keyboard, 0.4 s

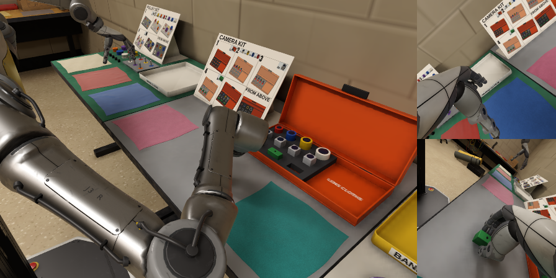R 17 552 625, 1 100 0, -56 0 83, 34, tips 15 26 134, 26 77 135, 7 76 136, -11 43 71. L -388 406 1228, 0 100 0, -85 0 -53, 104, tips 9 10 133, 25 -112 135, 6 -113 135, -11 -113 131. Base. Camera 585, 0 56 83, 100 0 0

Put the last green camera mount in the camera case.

R> x13 thumb 1 5 0 index 0 -5 0 middle 0 -6 0
